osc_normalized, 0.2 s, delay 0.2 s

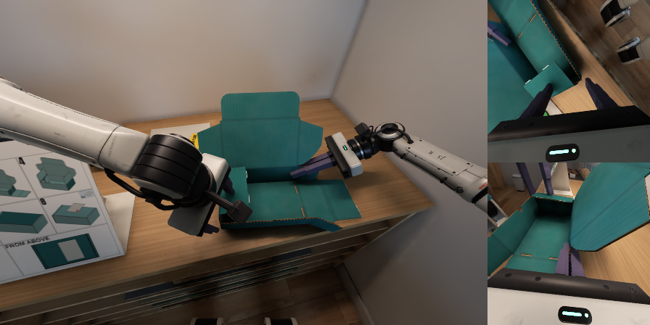R 504 -155 44, -7 87 -50, 100 7 -1, 3. L 361 54 86, 29 -12 -95, -88 36 -32, 84. Base. Head 0 49. Camera 148 0 495, 66 0 -75, 0 -100 0

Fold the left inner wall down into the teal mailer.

[0.000, 0.000, 0.000, 0.000, 0.000, 0.000, 1.00, 0.022, -0.006, 0.005, -0.016, -0.029, -0.025, -0.20, 0.000, 0.000, 0.000, 0.000, 0.000]
